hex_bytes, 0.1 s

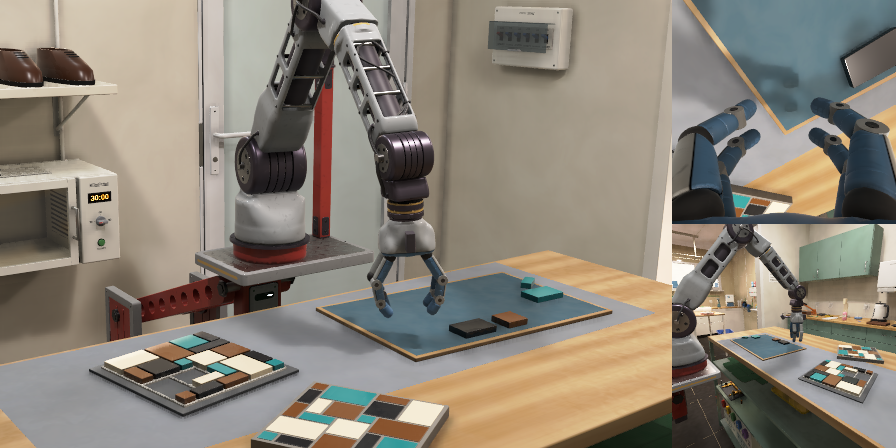R 132 492 1492, 7 100 0, 99 -7 8, 55, tips 18 -36 147, 18 36 146, -18 36 147, -18 -36 147. Camera 570, 1 23 97, 100 -2 0

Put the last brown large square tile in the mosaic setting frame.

86D90B81482580C7578E9800800800800800800800800800800800800
